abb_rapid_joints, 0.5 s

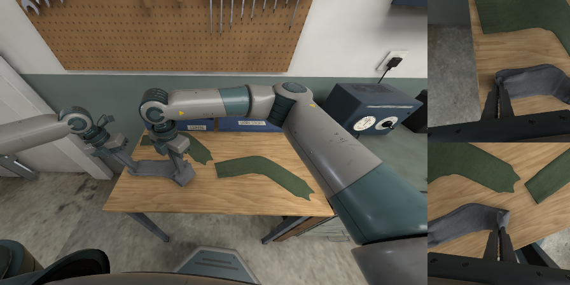R joints 90 -8 -87 100 -87 95 -45, 414 170 79, -3 -6 -100, -45 -89 6, 5. L joints 69 82 -76 125 93 -74 51, 441 394 16, 4 -26 -97, 17 -95 26, 4. Torso joints 605. Base. Head 6 46. Camera 134 12 531, 68 8 -73, 11 -99 0
T_ROB_R: MoveAbsJ [90.1,-8.0,-87.1,99.8,-87.1,95.4,-45.5], vmax, fine, tool0;
T_ROB_R: g_MoveTo 4.9;
T_ROB_L: MoveAbsJ [69.1,82.1,-76.1,124.6,93.2,-74.3,50.9], vmax, fine, tool0;
T_ROB_L: g_MoveTo 4.1;
Set_torso [605.1];
Set_base [0.0,0.0,0.0];
Set_head [6.4,46.3];

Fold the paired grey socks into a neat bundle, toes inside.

T_ROB_R: MoveAbsJ [87.2,-18.1,-92.2,80.9,-87.9,96.7,-61.5], vmax, fine, tool0;
T_ROB_R: g_MoveTo 0.0;
T_ROB_L: MoveAbsJ [68.0,83.9,-76.0,123.1,96.9,-70.6,45.4], vmax, fine, tool0;
T_ROB_L: g_MoveTo 0.1;
Set_base [-0.1,0.0,0.0];
